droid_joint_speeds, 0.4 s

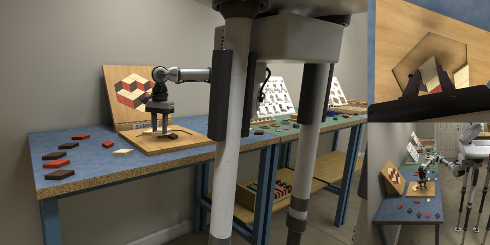R joints 57 99 -86 125 -81 88 -52, 628 41 54, 0 0 -100, 87 50 0, 37. Torso joints 627. Base. Camera -232 492 300, 81 -54 -21, -55 -84 2

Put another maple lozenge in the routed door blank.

[0.00, -0.03, -0.06, 0.02, -0.06, -0.03, 0.01, 0.75, 0.000, 0.000, 0.000, 0.000]
